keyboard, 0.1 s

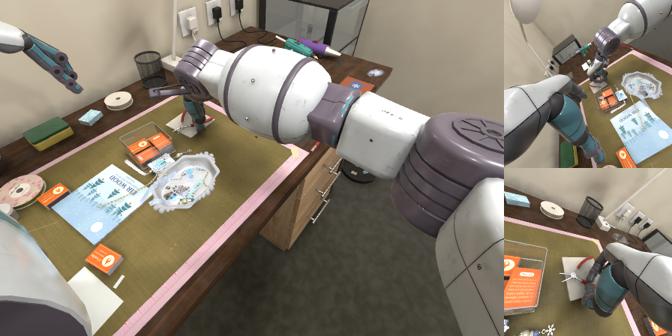R -152 471 586, 0 100 0, -29 0 96, 0, tips 24 45 133, 27 68 135, 9 56 79. L -390 266 400, 0 100 0, -61 0 -79, 119, tips 21 14 152, 30 -130 154, 6 -130 154. Camera 475, 0 74 67, 100 0 0

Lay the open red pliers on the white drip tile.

R> r4 z5 thumb 0 -4 0 index -1 6 0 middle 0 -1 3
